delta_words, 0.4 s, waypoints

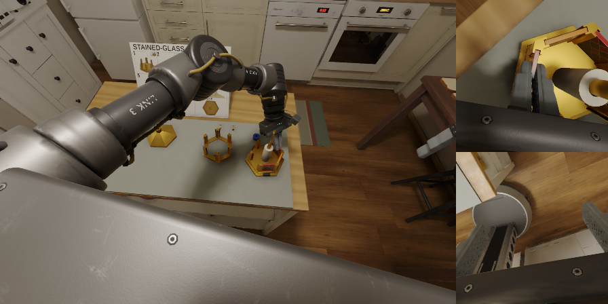R 455 320 177, 0 100 0, 97 0 -26, 110. L 193 608 388, 24 88 -41, -86 0 -51, 4. Base. Head 15 59. Camera 687, 0 86 51, 100 0 0

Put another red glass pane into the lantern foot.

R right 0 L down 2 tipaway 0 open 11 B500500500 E499500
